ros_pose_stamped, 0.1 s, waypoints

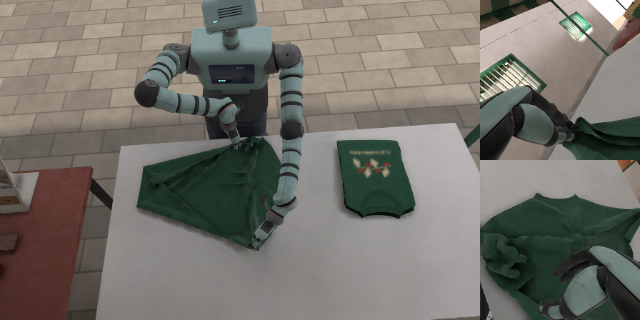R 332 2 122, -38 -19 -91, 81 41 -42, 37, tips 13 14 105, 17 64 105, 4 64 105. L 785 95 115, 41 -29 -86, -71 49 -50, 0, tips 12 -31 106, 18 -41 105, 6 -43 107. Base. Camera 1096 89 1284, -50 -4 -87, -2 100 -4
right_pose: {position: {x: 0.3317, y: 0.0021, z: 0.1217}, orientation: {x: -0.511, y: -0.832, z: 0.183, w: 0.113}}
right_gripper: {position: 0.0371}
right_thumb: {thumb_x: 0.0126, thumb_y: 0.0144, thumb_z: 0.1047}
right_index: {index_x: 0.0174, index_y: 0.0638, index_z: 0.1048}
right_middle: {middle_x: 0.0036, middle_y: 0.0644, middle_z: 0.1049}
left_pose: {position: {x: 0.7854, y: 0.0948, z: 0.1148}, orientation: {x: -0.451, y: 0.854, z: -0.231, w: 0.119}}
left_gripper: {position: 0.0000}
left_thumb: {thumb_x: 0.0123, thumb_y: -0.0305, thumb_z: 0.1057}
left_index: {index_x: 0.0184, index_y: -0.0407, index_z: 0.1051}
left_middle: {middle_x: 0.0063, middle_y: -0.0432, middle_z: 0.1070}
base: {forward: 0.0000, left: 0.0000, turn_left: 0.000}

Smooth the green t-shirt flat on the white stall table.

right_pose: {position: {x: 0.3319, y: 0.0013, z: 0.1208}, orientation: {x: -0.511, y: -0.831, z: 0.186, w: 0.118}}
right_gripper: {position: 0.0367}
right_thumb: {thumb_x: 0.0124, thumb_y: 0.0146, thumb_z: 0.1038}
right_index: {index_x: 0.0173, index_y: 0.0640, index_z: 0.1048}
right_middle: {middle_x: 0.0036, middle_y: 0.0646, middle_z: 0.1050}
left_pose: {position: {x: 0.7852, y: 0.1082, z: 0.1138}, orientation: {x: -0.460, y: 0.852, z: -0.221, w: 0.121}}
left_thumb: {thumb_x: 0.0155, thumb_y: -0.0574, thumb_z: 0.0938}
left_index: {index_x: 0.0155, index_y: -0.0255, index_z: 0.0979}
left_middle: {middle_x: 0.0043, middle_y: -0.0326, middle_z: 0.1013}
base: {forward: 0.0016, left: -0.0205, turn_left: 0.011}
